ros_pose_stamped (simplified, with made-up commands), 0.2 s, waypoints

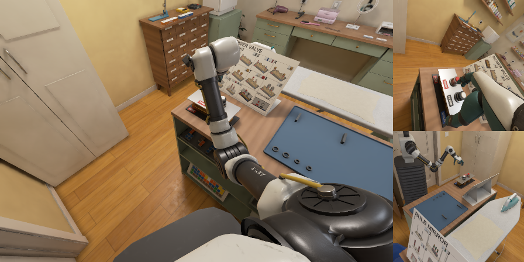R 538 -315 243, 0 0 -100, 94 -35 0, 83, tips 15 -2 124, 24 96 125, 7 96 125, -10 40 66, -22 39 59. Base. Head -25 50. Camera 66 -36 643, 57 -27 -77, -42 -91 0
pose: {position: {x: 0.5379, y: -0.3149, z: 0.2429}, orientation: {x: -0.821, y: -0.571, z: -0.002, w: 0.001}}
gripper: {position: 0.0830}
thumb: {thumb_x: 0.0150, thumb_y: -0.0020, thumb_z: 0.1242}
index: {index_x: 0.0237, index_y: 0.0958, index_z: 0.1254}
middle: {middle_x: 0.0066, middle_y: 0.0961, middle_z: 0.1253}
ring: {ring_x: -0.0099, ring_y: 0.0405, ring_z: 0.0661}
little: {little_x: -0.0216, little_y: 0.0395, little_z: 0.0592}
base: {forward: 0.0000, left: 0.0000, turn_left: 0.000}
head: {pan: -0.437, tilt: 0.873}

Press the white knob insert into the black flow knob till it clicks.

finished: true
